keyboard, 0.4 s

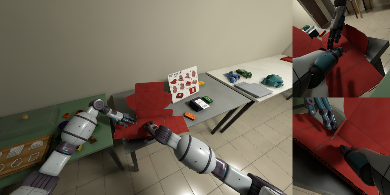R 50 738 355, 1 100 -6, -21 6 98, 35, tips 72 128 92, 37 177 120, 6 190 126. L -223 709 452, 0 100 1, -100 0 -7, 35, tips 72 -128 91, 38 -178 119, 6 -189 126. Base. Head 0 42. Camera 1516, 0 67 74, 100 0 0

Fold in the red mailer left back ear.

R> x15 L> d25 f4 w5
